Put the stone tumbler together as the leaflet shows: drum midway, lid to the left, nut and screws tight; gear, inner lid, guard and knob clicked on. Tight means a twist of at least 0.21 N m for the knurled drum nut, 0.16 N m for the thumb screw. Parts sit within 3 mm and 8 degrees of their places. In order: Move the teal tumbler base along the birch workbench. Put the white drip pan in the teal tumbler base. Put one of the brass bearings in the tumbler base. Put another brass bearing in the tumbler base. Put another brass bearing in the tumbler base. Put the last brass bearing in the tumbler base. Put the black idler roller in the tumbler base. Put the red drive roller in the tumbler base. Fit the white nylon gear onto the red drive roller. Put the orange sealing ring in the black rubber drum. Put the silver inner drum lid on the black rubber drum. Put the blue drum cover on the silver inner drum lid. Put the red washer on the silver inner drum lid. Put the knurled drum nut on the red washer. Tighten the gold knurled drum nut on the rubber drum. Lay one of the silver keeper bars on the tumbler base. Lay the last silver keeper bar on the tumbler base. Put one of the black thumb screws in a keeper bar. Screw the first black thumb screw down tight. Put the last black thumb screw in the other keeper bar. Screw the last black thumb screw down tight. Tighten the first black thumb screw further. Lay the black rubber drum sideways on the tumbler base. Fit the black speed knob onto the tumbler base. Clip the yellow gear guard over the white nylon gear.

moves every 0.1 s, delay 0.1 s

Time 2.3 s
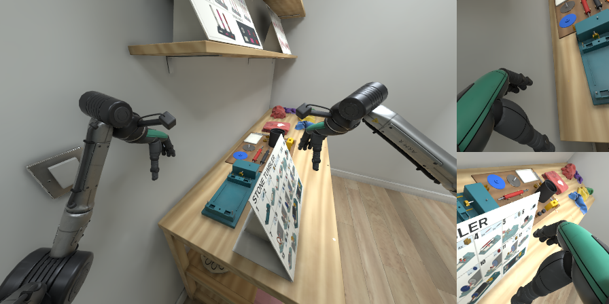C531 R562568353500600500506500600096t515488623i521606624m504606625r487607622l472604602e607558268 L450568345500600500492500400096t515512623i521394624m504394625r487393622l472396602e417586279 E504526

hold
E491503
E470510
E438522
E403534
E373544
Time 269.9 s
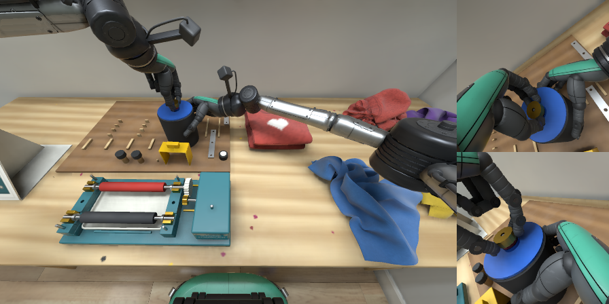C550 R461575342423545455449500586095t515489623i521600626m504598626r488597622l472594607e576547289 L463557342499600499484499401022t515473624i524436625m506434625r490459563l479461557e389513266 E500534

L500499500501554499500i499506498r500500497
L500499500500553499500r500500497l500500498
L500499500500553499500m500506498r500499497l500500498
L500499500500555499500
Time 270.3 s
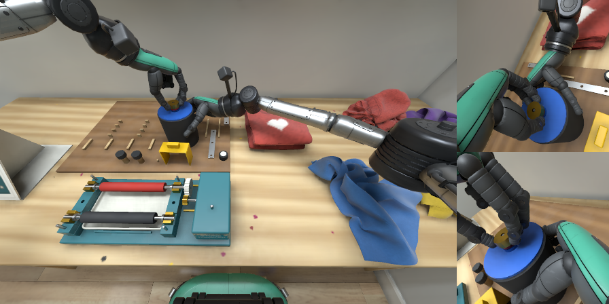C550 R462575342423545455449500586095t515489623i521600626m504599626r488597622l472594607e576547289 L462557342499600500421499439022t516473624i524436625m506435625r490459559l479460554e388519267 E500534

L500499500500557499500r500499498l500499498
L500499500499555499500
L501499500499545499500
L501499500499527500500t499491498i499503499m500503499
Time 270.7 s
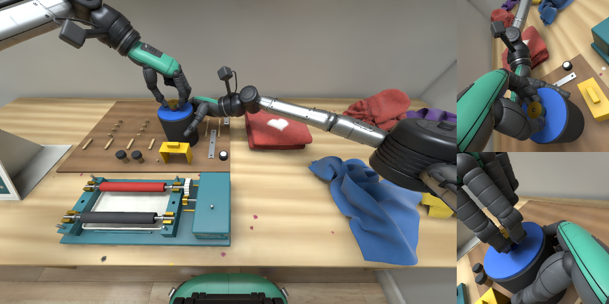C550 R462575342423545455449500586095t515489623i521600626m504599626r488597622l472594607e576547289 L462557342500600500400500502022t516473624i524436625m506435625r491458557l479459552e396523275 E500534

L501499500500501500500t500499500i500501500m500501500
L501499499500477501500t500501500i500499500m500499500l500500501
L500500499500457501500t499501500i500498500m500498500e471495475
L500500499499446501500t500501500i500498500m500497500
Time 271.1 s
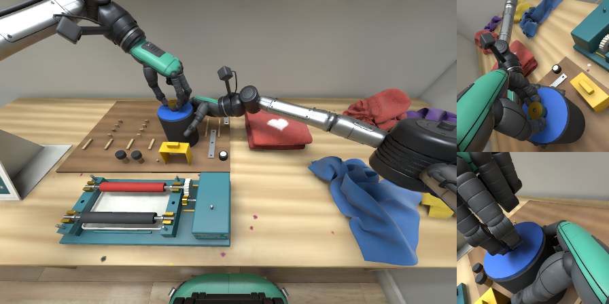C550 R461575342423545455449500586095t515489623i521600626m504599626r488597622l472594607e576547289 L462557342500600500400500503026t516476625i524435625m506434625r491458557l478459552e395523274 E500534

L500500499500443500500t501501500i500497500m500497500
L500499499501444500500t500504500i500494500m500495500r500501502l500500501e482486476
L500499499501445500500t499503500r500501504
L500498499501445500500t499501500l501502503
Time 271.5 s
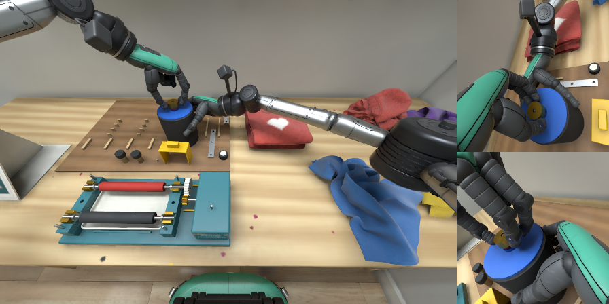C550 R461575342423545455449500586095t515490623i521600626m504599626r488597622l472594607e576547289 L462557342500600499420499440032t516477625i524431625m506430625r491459557l478459553e388520266 E500534

L500500500500444500500r500500506l501502504e507482502
L500499501500443500500l500501502
L500499501501442501500r499500504l500500502
L500499500501442501500l500500502e534480526
